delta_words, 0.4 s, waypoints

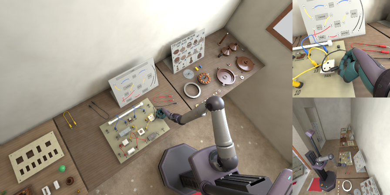R 208 1295 403, -68 72 -16, -22 1 98, 0, tips 18 42 105, 19 52 109, 6 44 74, -10 40 66, -21 39 59. Base. Camera 1323, 8 91 40, 100 -9 0

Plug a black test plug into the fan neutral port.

R left 1 down 2 tipaway 0t500503498i501493496m500500496r500500496l500500498 B500500500
